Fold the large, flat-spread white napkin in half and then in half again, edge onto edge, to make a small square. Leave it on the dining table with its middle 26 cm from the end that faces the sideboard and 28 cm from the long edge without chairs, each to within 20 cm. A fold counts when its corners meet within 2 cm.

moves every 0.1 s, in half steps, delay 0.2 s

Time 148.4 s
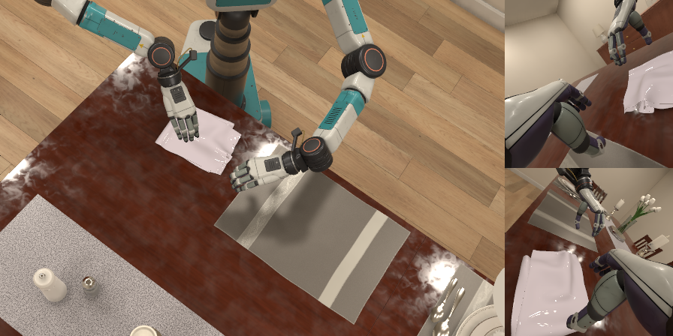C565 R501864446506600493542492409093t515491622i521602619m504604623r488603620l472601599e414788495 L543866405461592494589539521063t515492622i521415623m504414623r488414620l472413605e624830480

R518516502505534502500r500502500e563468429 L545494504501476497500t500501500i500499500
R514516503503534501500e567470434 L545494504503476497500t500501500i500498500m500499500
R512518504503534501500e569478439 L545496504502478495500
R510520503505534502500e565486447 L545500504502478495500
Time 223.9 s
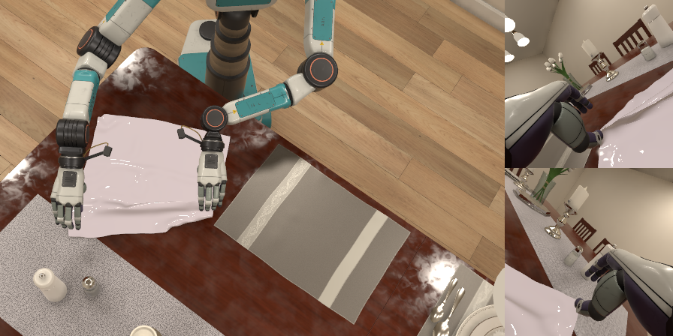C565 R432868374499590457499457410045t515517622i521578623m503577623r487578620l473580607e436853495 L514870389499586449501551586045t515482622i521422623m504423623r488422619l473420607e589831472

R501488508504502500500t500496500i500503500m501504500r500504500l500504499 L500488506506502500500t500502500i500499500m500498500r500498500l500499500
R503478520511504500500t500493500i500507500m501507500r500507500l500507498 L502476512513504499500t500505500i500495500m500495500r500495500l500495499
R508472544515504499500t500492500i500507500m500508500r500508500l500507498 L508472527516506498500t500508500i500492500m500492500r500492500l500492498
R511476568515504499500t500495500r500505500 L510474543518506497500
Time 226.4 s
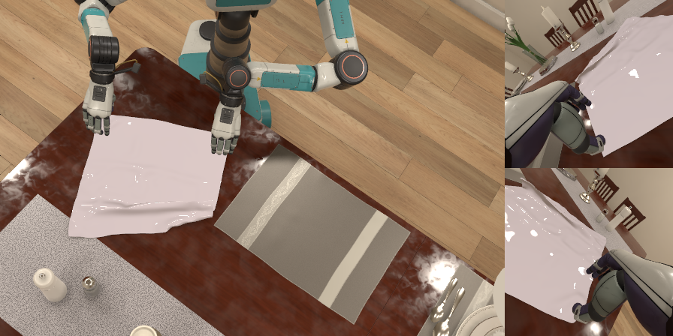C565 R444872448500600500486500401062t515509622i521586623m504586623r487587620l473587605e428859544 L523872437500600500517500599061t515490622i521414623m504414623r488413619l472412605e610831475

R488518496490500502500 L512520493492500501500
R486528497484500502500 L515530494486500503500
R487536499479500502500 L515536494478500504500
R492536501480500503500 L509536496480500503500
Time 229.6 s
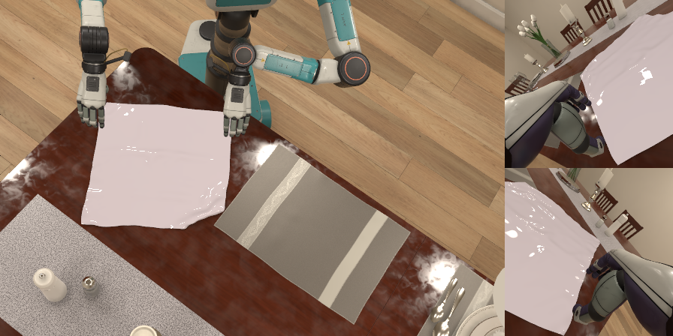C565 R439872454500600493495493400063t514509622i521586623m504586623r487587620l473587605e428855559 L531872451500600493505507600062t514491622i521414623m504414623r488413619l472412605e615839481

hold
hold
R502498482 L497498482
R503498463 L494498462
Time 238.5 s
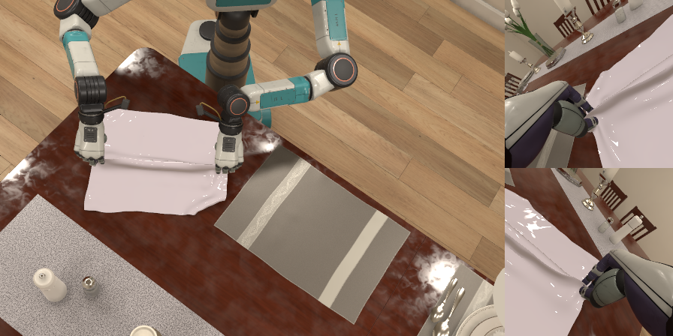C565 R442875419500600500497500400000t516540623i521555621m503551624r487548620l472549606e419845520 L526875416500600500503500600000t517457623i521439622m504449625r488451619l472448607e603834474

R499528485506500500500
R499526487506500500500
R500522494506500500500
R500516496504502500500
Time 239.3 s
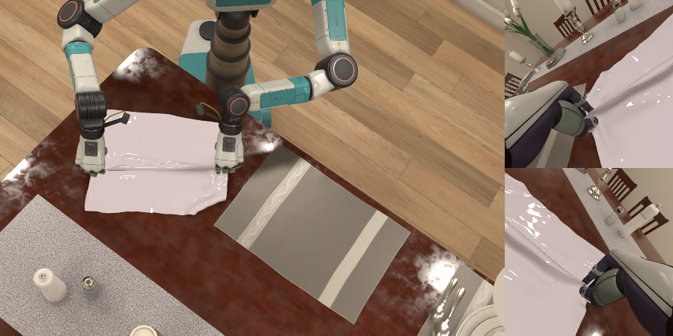C565 R442884415500600508497508400000t516540622i521555621m503550623r487548620l472549606e422847514 L526875417500600500503500600000t517457623i521439622m504449625r488451619l472448607e603834474

hold
Rt498497499
Rt498495500
Rt497491501
Rt497491501
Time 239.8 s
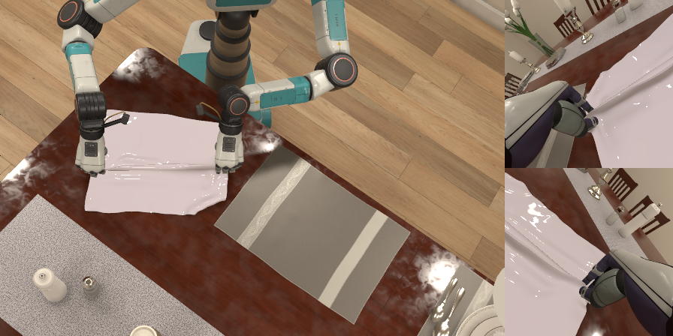C565 R442884415500600508497508400000t516538622i521553621m503549623r487548620l472549606e422847514 L526875417500600500503500600000t517457623i521439622m504449625r488451619l472448607e603834474

Rt497491501
Rt497490501
Rt498490501
Rt498490500
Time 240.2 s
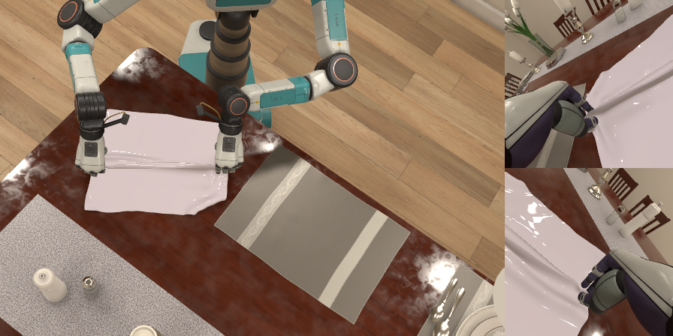C565 R441884415500600509497509400004t514529623i520549619m504546621r487548620l472549606e422847514 L526875417500600500503500600000t517457623i521439622m504449625r488451619l472448607e603834474

Rt498490500
Rt498490500 Lt499489495
Rt498491500
Rt499493500
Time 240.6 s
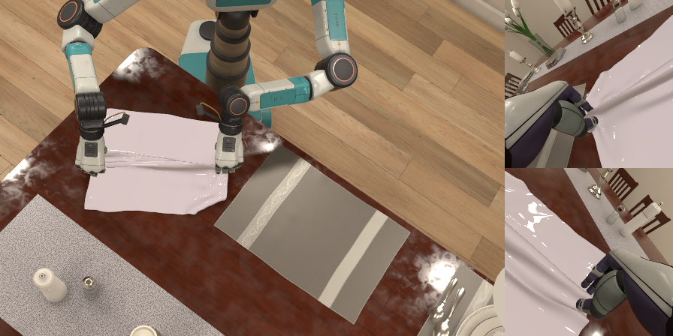C565 R441885415500600509497509400016t511517624i520549619m504545621r487548620l472549606e422847514 L526875416500600500503500600000t517457622i521439622m504450625r488451619l472448607e603834474

Rt499495500
Rt499496500
Rt499497500
Rt499497500
Rt499497500
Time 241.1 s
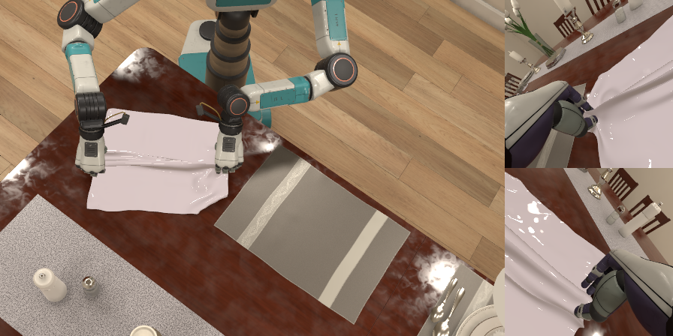C565 R441884415500600509497509400026t509507624i520549619m504545621r487548620l472549606e422847514 L526875416500600500503500600000t518455622i521440622m504450624r488451619l472448607e603834474

Rt500497500
Rt500497500
hold
Rt500499500
R500498500t505527499i501513504m500511502r500509500l500507502
R499486498503500501500t506527498i501516504m500523504r500518500l500517502
R500474494504500500500t505517498i500517503m500517502l501518501
R501466480506500500500t502500499i500513501m500514500r500519500l500513500
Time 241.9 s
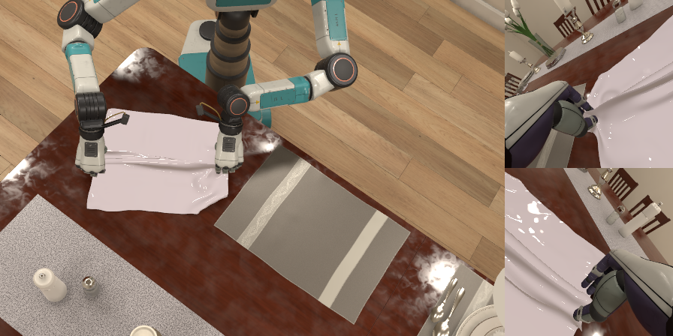C565 R441884415500600508497508400027t510509624i521552620m504548622r487550620l472551606e422847514 L526875416500600500503500600000t518455622i521440622m504450624r488451619l472448607e603834474

R502468467508500499500t501492500i500511500m500512499r500510499l501510499
R502482456511500500500t500492500i500509500m500511499r500510499l501509499
R504502454511500500500r500506499l500509499
R502516467506500500500r500504500l500505499
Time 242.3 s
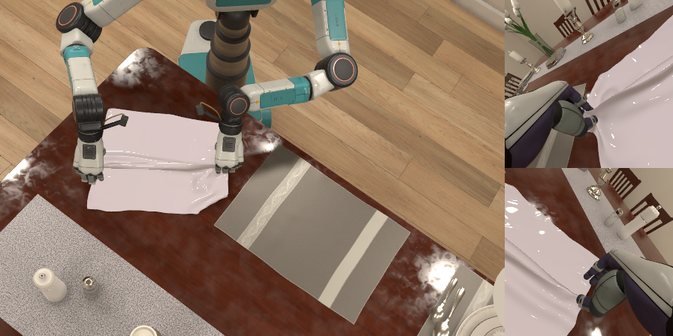C565 R442878411500599513497513401034t515523623i521572623m504571624r487572620l472571608e423844507 L526875417500600500503500600000t518455622i521440622m504450624r488451619l472448607e603834474

R502524482504500500500l500503500
R500522494l500501500
R500516496502500499500
R500508496
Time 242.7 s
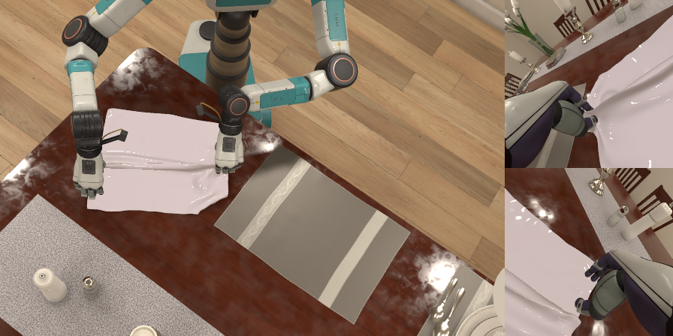C565 R442881404500598520497520402045t515518622i521577623m504577623r487578619l473579607e428845497 L526875416500600500503500600000t518455622i521440622m504450624r488451619l472448607e603834474

R499502492
R496502484i500500499
R495502476i500501499m500502500
R495502470
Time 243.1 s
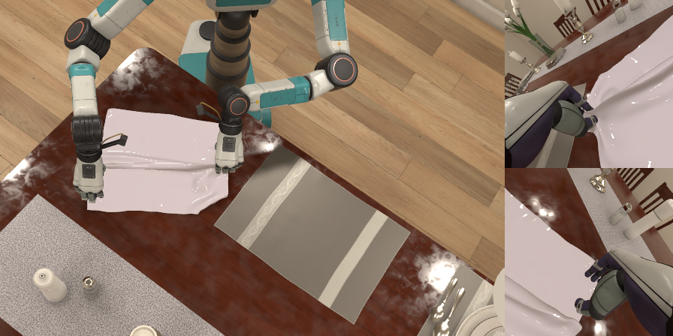C565 R442883402501598521497521402044t515518622i521577623m504576623r487578619l472580607e429845496 L526875417500600500503500600000t518455622i521440622m504450624r488451619l472448607e603834474

R495500470i500502500m501504501
R494500472
R494500474
R497502480m500504501
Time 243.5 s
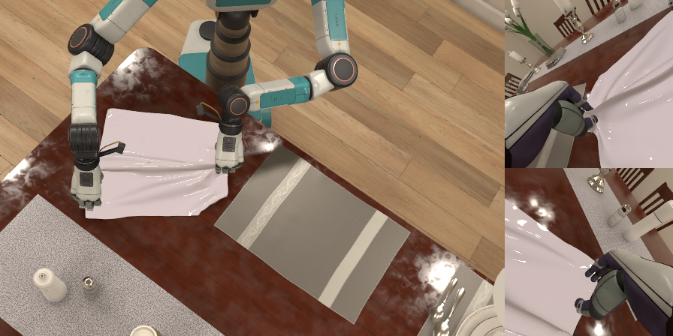C565 R441883396501598521497521402044t515518622i521577623m504576622r487578619l472580607e433844490 L526875417500600500503500600000t518455622i521440622m504450624r488451619l472448607e603834474

R498502488i500499500
R498502494m499505501
R499500498
R500490504498500501500
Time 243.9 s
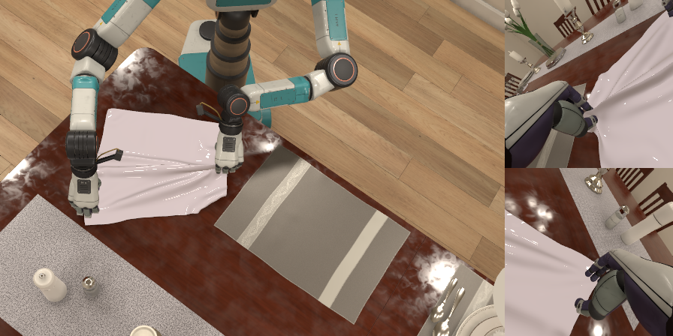C565 R440883392501598521497521402045t515518622i521578623m505576623r487578619l472580607e435843486 L526875417500600500503500600000t518455621i521440622m504450624r488451619l472448607e603834474

R501480513494500500500
R501472525491500499500m500501500
R502470538491500499500m500498499
R504474550492500501500m500497499
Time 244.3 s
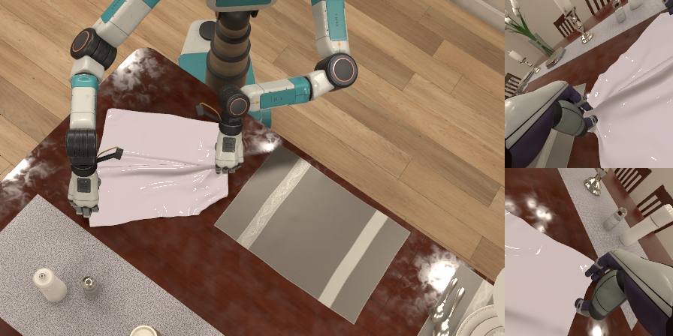C565 R440881392500598519497519402047t515518622i521577623m504581623r487578619l472580607e434843488 L526875416500600500503500600000t518455621i521440622m504450624r488451619l472448607e603834474

R506478560490500502500
R505484564489500500500
R505492564491500499500
R503498557493500498500
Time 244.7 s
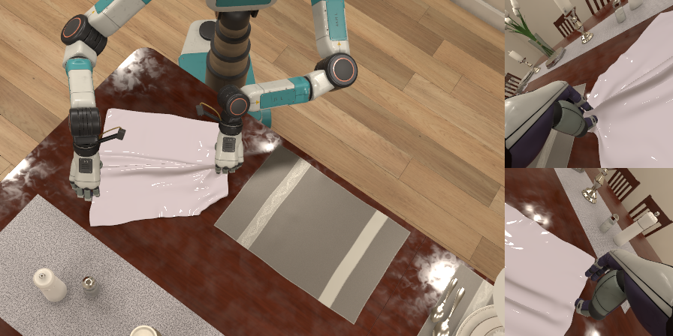C565 R441876403499599511497511401045t515518622i521577623m504578623r487578619l472580607e426844500 L526875416500600500503500600000t518455621i521440622m504450624r488451619l472448607e603834474

R503502546491500499500
R502508533492500501500
R502510523494500500500
R502506510
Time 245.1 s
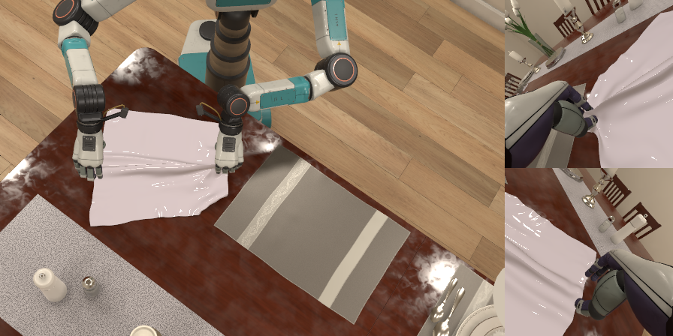C565 R441875415500600503497503400045t515518622i521577623m504578622r487578619l472580607e419843515 L526875416500600500503500600000t518455621i521440622m504450624r488451619l472448607e603834474

hold
hold
R505506502499500503500t500497499i500504500m500503500r500504500l500503499
R508514503500500504500t500495499i500505500m500505500r500505500l500505499
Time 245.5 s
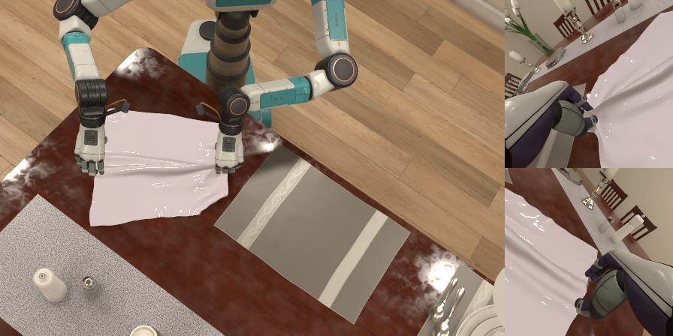C565 R442876417500600500497500400045t515518622i521577623m504578622r487578619l472580607e419845519 L526875416500600500503500600000t518455621i521440622m504450624r488451619l472448607e603834474

R510524503500500506500
R509528501500500506500
R507524502500500506500
R503520503500500504500
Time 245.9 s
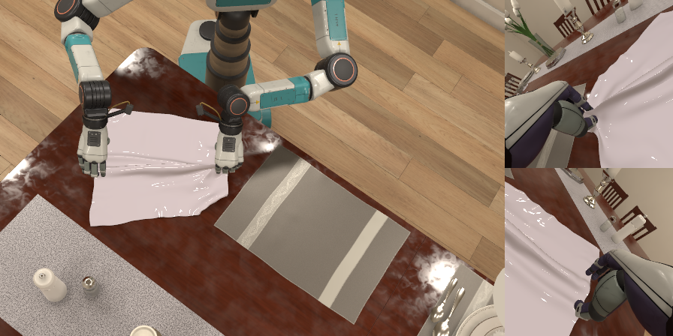C565 R443879418497600500497500400053t515514622i521582623m504582622r487582619l472584606e420846519 L526875416500600500503500600000t518455621i521440622m504450624r488451619l472448607e603834474

R501514502499500503500
R500510500
hold
hold
